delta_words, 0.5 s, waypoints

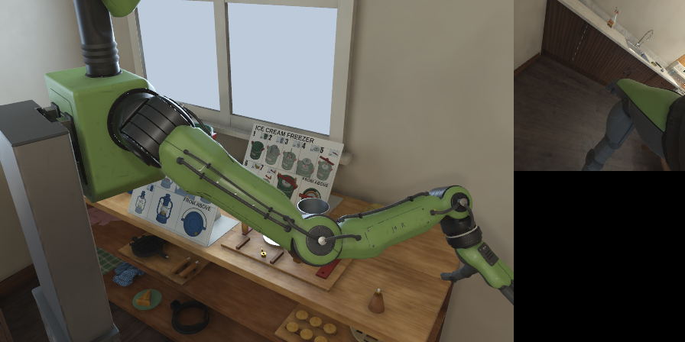R 449 639 649, 0 100 0, 67 0 -74, 96, tips 15 -36 106, 21 130 107, 4 130 108, -13 131 105. Base. Camera 918, -1 46 89, 100 2 0

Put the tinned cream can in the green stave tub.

R left 4 up 2 away 1 tipaway 0t500500500i500500500m500500500r500500500 B391489614
